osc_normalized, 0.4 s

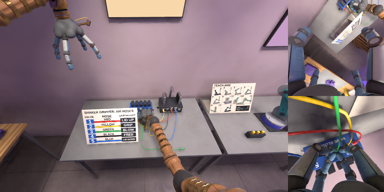R 849 -8 61, 77 30 -56, 37 50 78, 6, tips 0 -16 178, 18 5 178, 2 9 173, -9 -2 173. L 764 336 676, 0 0 -100, 0 -100 0, 195, tips 0 110 179, 110 0 179, 0 -110 179, -110 0 179. Base. Camera 121 0 982, 72 -3 -70, -4 -100 0

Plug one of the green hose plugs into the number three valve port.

[0.023, -0.002, -0.004, 0.000, 0.000, 0.000, 1.00, 0.000, 0.000, 0.000, 0.000, 0.000, 0.000, 0.000, 0.000, 0.000, 0.000, 0.000, 0.000, 0.000, 0.000, 0.000, 0.000, 0.000, 0.000, -1.00, 0.000, 0.000, 0.000, 0.000, 0.000, 0.000, 0.000, 0.000, 0.000, 0.000, 0.000, 0.000, 0.000, 0.000, 0.000]
